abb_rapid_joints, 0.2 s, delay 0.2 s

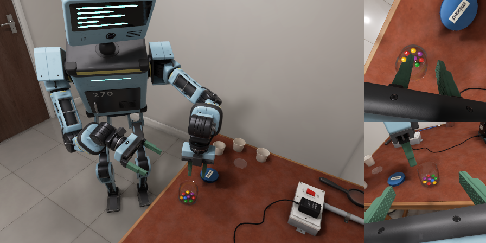R joints 61 -8 -30 101 -149 60 -17, 578 123 135, 54 78 -31, 82 -57 0, 110. L joints 104 31 -54 70 65 -108 7, 636 280 100, 0 1 -100, 39 92 1, 38. Torso joints 330. Camera 1217 58 740, -80 22 -56, 24 97 4
T_ROB_R: MoveAbsJ [60.7,-8.5,-30.0,100.9,-149.4,60.0,-17.3], vmax, fine, tool0;
T_ROB_R: g_MoveTo 110.0;
T_ROB_L: MoveAbsJ [104.1,31.1,-54.2,69.9,65.0,-108.0,6.8], vmax, fine, tool0;
T_ROB_L: g_MoveTo 37.8;
Set_torso [329.9];

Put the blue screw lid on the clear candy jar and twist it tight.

T_ROB_L: MoveAbsJ [104.1,41.6,-59.0,79.7,72.7,-105.6,37.0], vmax, fine, tool0;
T_ROB_L: g_MoveTo 96.6;
